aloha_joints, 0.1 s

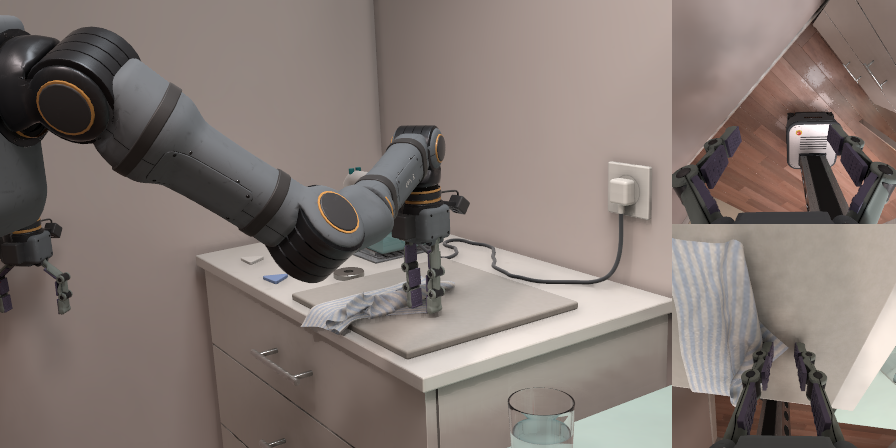R joints 22 44 77 41 -102 26, 494 -491 887, 0 0 -100, -58 -82 0, 28. L joints 23 0 85 0 -107 0, 532 216 834, 0 0 -100, 0 -100 0, 106. Torso joints 736. Camera -759 -712 1312, 94 26 -23, 25 -96 -7
[0.398, -0.001, 1.475, -0.002, -1.872, 0.000, 1.00, 0.384, 0.760, 1.350, 0.716, -1.788, 0.459, 0.26, 0.736]

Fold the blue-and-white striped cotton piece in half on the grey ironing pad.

[0.398, -0.001, 1.474, -0.002, -1.872, 0.000, 1.00, 0.373, 0.751, 1.347, 0.702, -1.771, 0.457, 0.26, 0.736]
